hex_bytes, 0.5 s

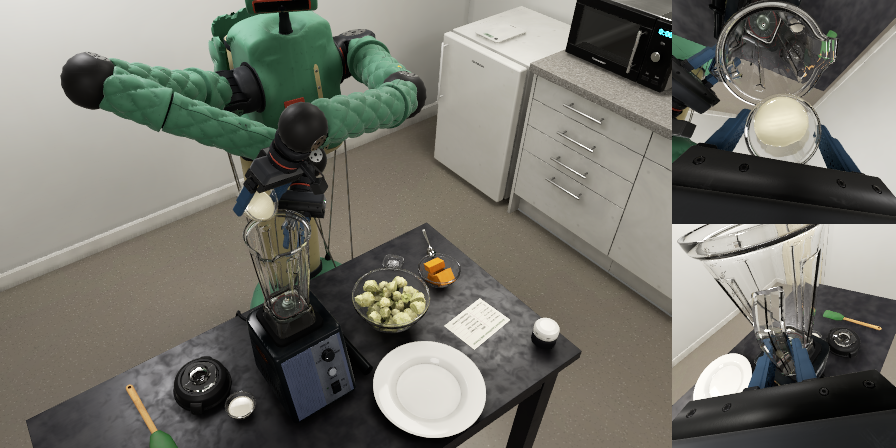R -134 909 976, -17 50 -85, -98 0 19, 23. L -186 733 910, -50 86 8, -61 -29 -74, 90. Camera 1267, -3 66 75, 100 4 0

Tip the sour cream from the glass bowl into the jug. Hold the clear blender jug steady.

800800800800800800E8784F8127A765B5256AB517
